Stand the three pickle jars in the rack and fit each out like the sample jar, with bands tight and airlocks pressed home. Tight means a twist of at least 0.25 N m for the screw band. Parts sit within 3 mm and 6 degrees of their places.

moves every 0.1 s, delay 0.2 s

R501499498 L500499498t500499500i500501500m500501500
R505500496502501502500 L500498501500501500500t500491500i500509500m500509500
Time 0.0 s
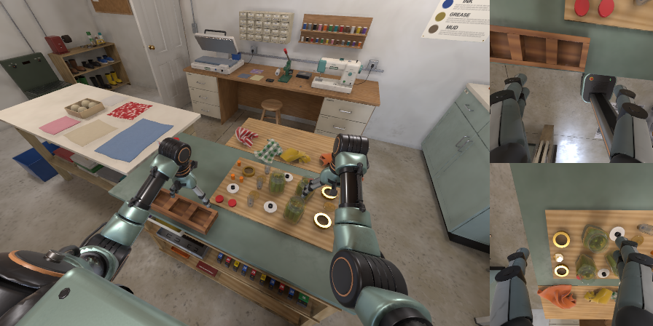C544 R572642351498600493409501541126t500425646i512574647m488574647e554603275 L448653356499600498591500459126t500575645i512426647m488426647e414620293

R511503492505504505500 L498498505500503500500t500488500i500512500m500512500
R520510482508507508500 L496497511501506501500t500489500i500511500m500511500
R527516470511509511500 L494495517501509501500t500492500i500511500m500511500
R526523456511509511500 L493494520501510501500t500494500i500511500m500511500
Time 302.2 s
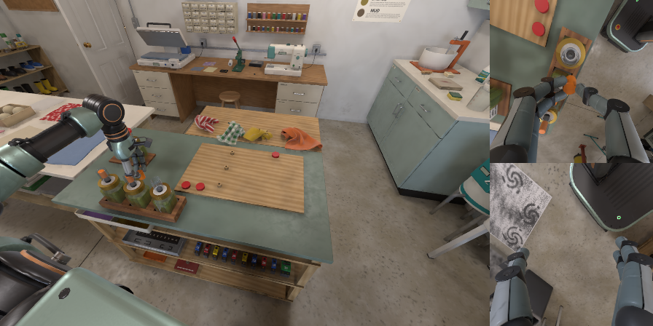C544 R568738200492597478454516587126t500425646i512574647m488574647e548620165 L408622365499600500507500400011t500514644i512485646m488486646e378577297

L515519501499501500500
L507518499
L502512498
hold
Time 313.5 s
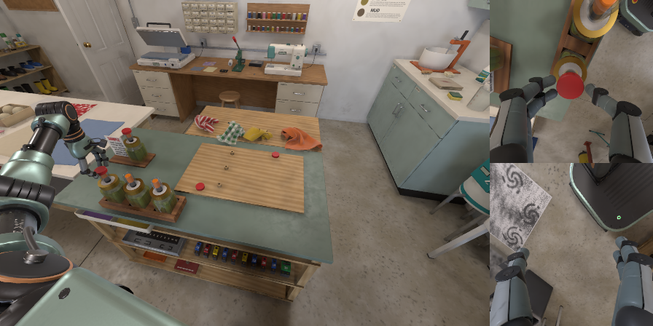C544 R568738199492597478454516587126t500425646i512574647m488574647e547620165 L357632379498600500506500400045t500531645i512468646m488470646e386580306

L501498499
L506487502
L514474505
L531477514
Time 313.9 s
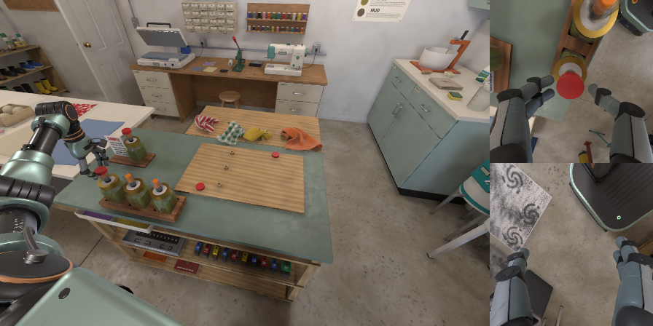C544 R568738199492597478454516587126t500425646i512574647m488574647e548620165 L358631379498600500506500400051t500535645i512466646m488466646e387580307

L549489524500499500500
L560501529499498500500
L561508527
L560518520500499500500
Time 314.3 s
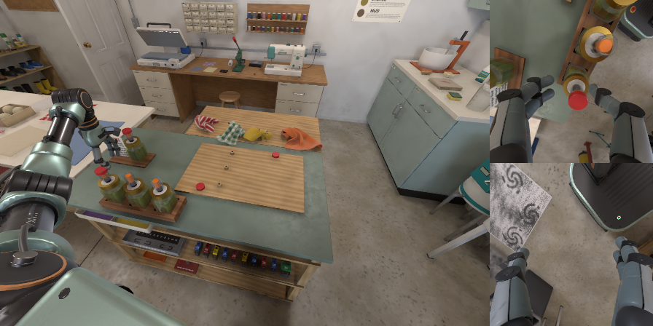C544 R568738200492597478454516587126t500425646i512574647m488574647e548620165 L373625387498600500507500400051t500535645i512466646m488466646e392582312

L559526513501498500500
L557532507
L557535506500498500500
L554535505
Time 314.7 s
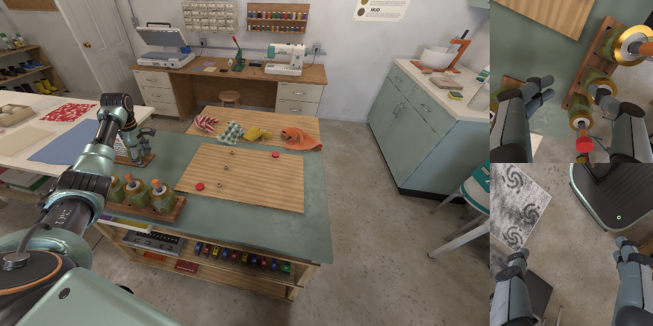C544 R568738199492597478454516587126t500425646i512574647m488574647e547620164 L401636394498600499510499400051t500535645i512466646m488466646e410592319

L555534503500499500500
L558530499501498500500
L560525496
L554520494
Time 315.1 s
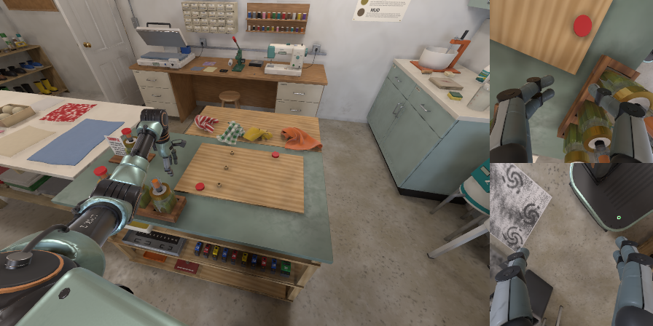C544 R568738199492597478454516587126t500425646i512574647m488574647e547620164 L422650395498600499512499401051t500535645i512466646m488466646e421599320

L545516495500499499500
L526509497
L510503498
L501499499500500500500
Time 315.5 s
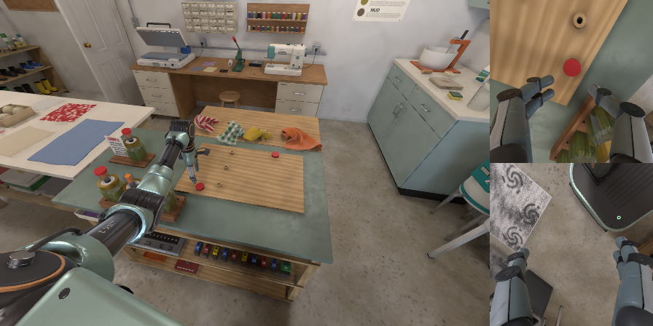C544 R567738199492597478454516587126t500425646i512574647m488574647e547620165 L443658394498600499514499401051t500535645i512466646m488466646e435606318

hold
hold
L500513499
L499528499
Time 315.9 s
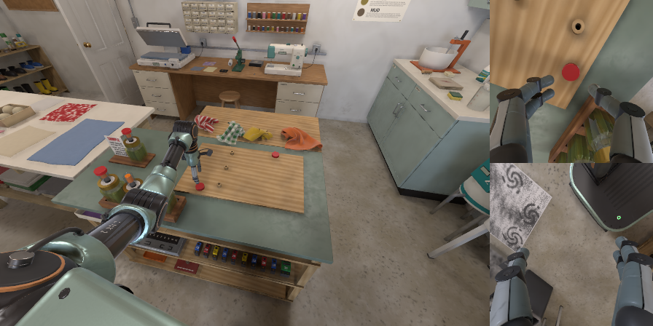C544 R568738199492597478454516587126t500425646i512574647m488574647e547620164 L444658394498600499514499401051t500535645i512466646m488466646e435606318

L499535498
L499532500501499500500
L500525499
L501517499
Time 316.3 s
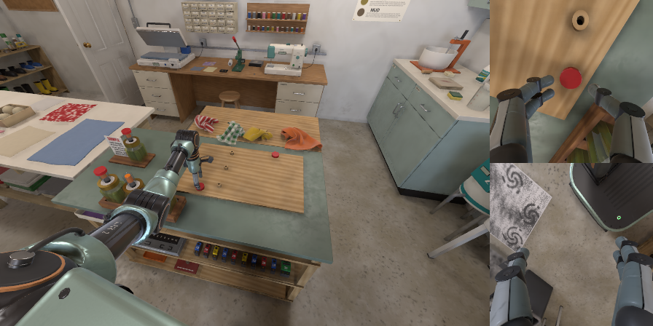C544 R568738199492597478454516587126t500425646i512574647m488574647e547620164 L443672394498600499514499401051t500535645i512466646m488466646e437607318

L500508499
hold
hold
hold
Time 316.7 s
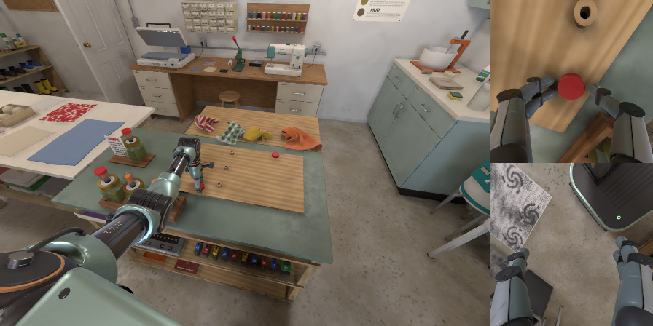C544 R568738199492597478454516587126t500425646i512574647m488574647e547620165 L444677394498600499514500401051t500535645i512466646m488466646e438607318

Lm500500501
L499500499i500499501
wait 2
Lt500496500i500504500m500504500
L500500498t500488500i500512500m500512500
Li500512500m500512500
Lt500498499i500503499m500503499
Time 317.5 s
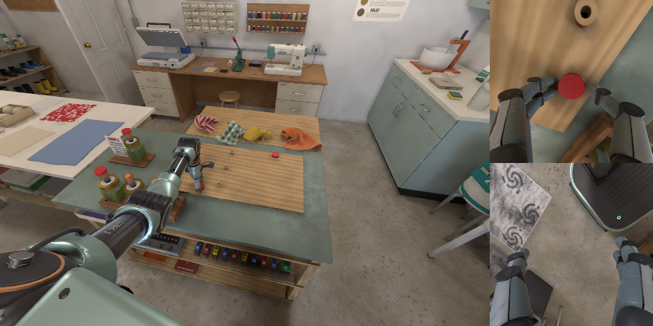C544 R568738199492597478454516587126t500425646i512574647m488574647e547620165 L443676394498600500514500401043t500530645i512469647m488470647e438607318

Lt500495498i500505498m500504498
Lt500489497i500508498m500507498
Lt500487497i500509498m500508498
Li500510498m500509498
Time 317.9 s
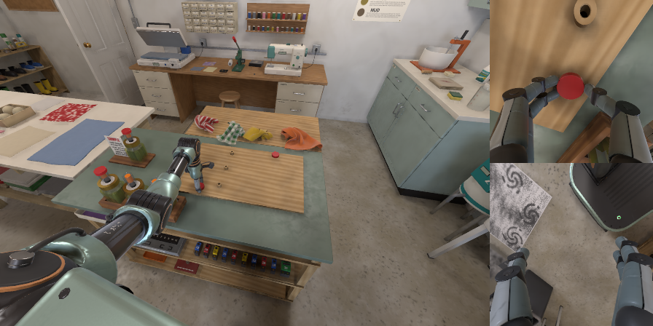C544 R568738199492597478454516587126t500425646i512574647m488574647e547620165 L443677394498600500515500401035t500526645i512473646m488475646e438607318

L500496499t500488497i500511498
L496483499t500490497i500510498m500508498
L489467500500501500500t500491497i500509498m500507498
L475456499t500492498i500508498m500506499
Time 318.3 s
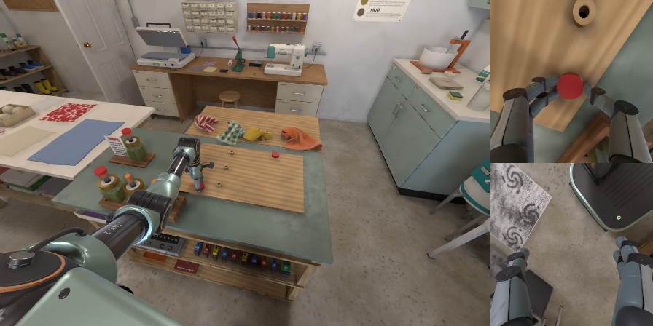C544 R568738199492597478454516587126t500425646i512574647m488574647e547620164 L443674393498600499515500401034t500525645i512473646m488475646e437607317

L462453499500501500500t500491497i500509498m500507499
L456451500500502500500t500489497i500510498
L457451500t500488497i500511498m500509498
L459450501500502500500t500490497i500509498m500507498
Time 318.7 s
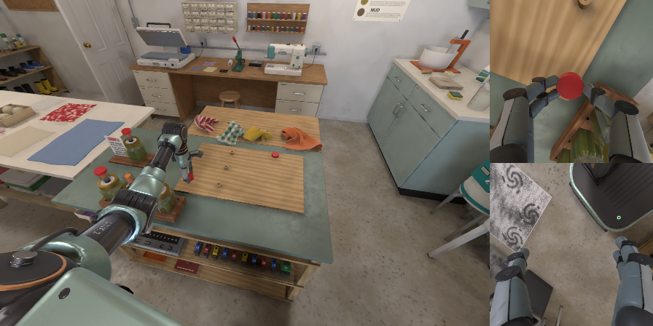C544 R568738199492597478454516587126t500425646i512574647m488574647e547620165 L431658394498600500513500401034t500526645i512473646m488475646e429606317

L459449501500502500500t500492498i500508498m500506499
L458453497499502500500
L454458491
L452469479500501500500
